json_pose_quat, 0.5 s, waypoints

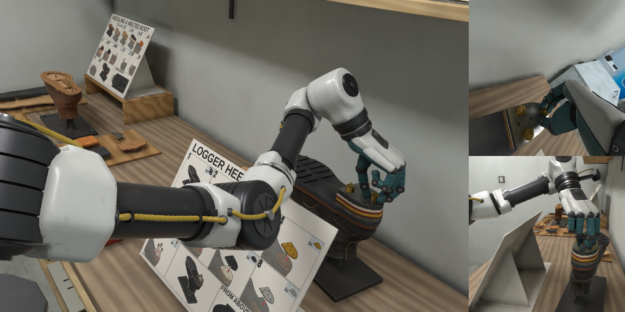R 464 -639 238, 0 0 -100, -27 -96 0, 11, tips 16 33 124, 24 60 125, 6 58 125, -10 41 63, -21 39 57. Base. Camera -267 -396 658, 90 4 -44, 7 -100 4
{"arm": {"position": [0.464, -0.639, 0.238], "rotation": [0.000, -0.991, 0.135, 0.001], "gripper": 0.011, "thumb": [0.016, 0.033, 0.124], "index": [0.024, 0.060, 0.125], "middle": [0.006, 0.058, 0.125], "ring": [-0.010, 0.041, 0.063], "little": [-0.021, 0.039, 0.057]}, "base": [0.000, 0.000, 0.000]}

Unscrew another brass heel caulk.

{"arm": {"position": [0.463, -0.639, 0.237], "rotation": [-0.001, -0.918, -0.396, 0.002], "gripper": 0.000, "thumb": [0.016, 0.044, 0.120], "index": [0.022, 0.055, 0.123], "middle": [0.006, 0.054, 0.123], "ring": [-0.010, 0.041, 0.058], "little": [-0.021, 0.039, 0.053]}}
